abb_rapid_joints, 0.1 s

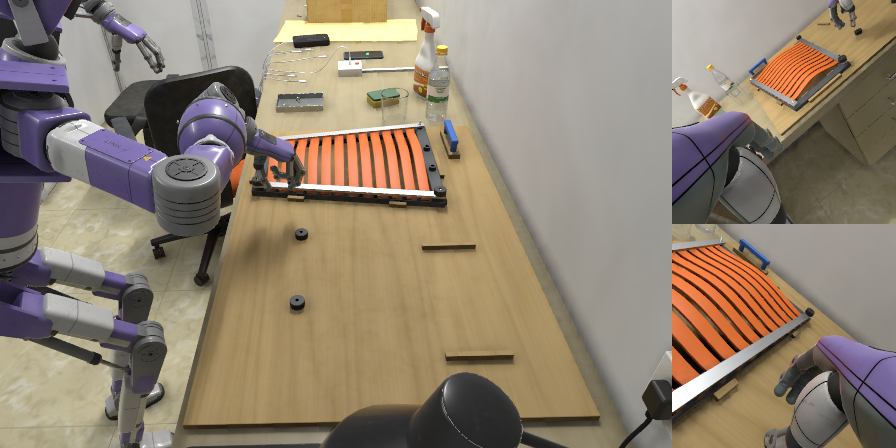R joints 106 58 -80 131 44 -92 89, 481 -197 874, 0 0 -100, 95 -32 0, 35, tips 15 22 125, 24 71 125, 6 72 125, -10 40 66. L joints 98 127 -62 135 124 -53 -30, 297 362 984, 0 1 -100, -83 56 0, 96, tips 15 12 123, 21 -106 124, 4 -106 125, -13 -107 122. Torso joints 347. Base. Camera 192 -1105 1479, 33 72 -61, 90 -44 -3
T_ROB_R: MoveAbsJ [105.5,58.4,-80.2,131.4,43.8,-92.2,89.1], vmax, fine, tool0;
T_ROB_R: g_MoveTo 34.6;
T_ROB_R: Set_thumb [14.5,22.2,124.6];
T_ROB_R: Set_index [23.9,71.5,125.3];
T_ROB_R: Set_middle [6.3,72.0,125.4];
T_ROB_R: Set_ring [-9.9,40.3,65.7];
T_ROB_L: MoveAbsJ [98.2,127.5,-61.9,134.9,123.6,-52.9,-30.3], vmax, fine, tool0;
T_ROB_L: g_MoveTo 96.0;
T_ROB_L: Set_thumb [15.1,12.0,123.1];
T_ROB_L: Set_index [21.1,-105.7,124.2];
T_ROB_L: Set_middle [4.0,-106.2,125.3];
T_ROB_L: Set_ring [-12.5,-106.9,121.6];
Set_torso [347.3];
Set_base [0.0,0.0,0.0];

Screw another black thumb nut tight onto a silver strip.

T_ROB_R: MoveAbsJ [106.2,65.8,-81.0,129.0,44.8,-87.2,86.7], vmax, fine, tool0;
T_ROB_R: g_MoveTo 34.5;
T_ROB_R: Set_thumb [14.7,22.1,124.6];
T_ROB_R: Set_index [23.8,71.6,125.3];
T_ROB_R: Set_middle [6.3,71.3,125.4];
T_ROB_R: Set_ring [-10.0,40.7,66.0];
T_ROB_L: MoveAbsJ [98.2,127.4,-61.8,134.8,123.6,-52.9,-30.3], vmax, fine, tool0;
Set_base [0.0,0.1,0.0];
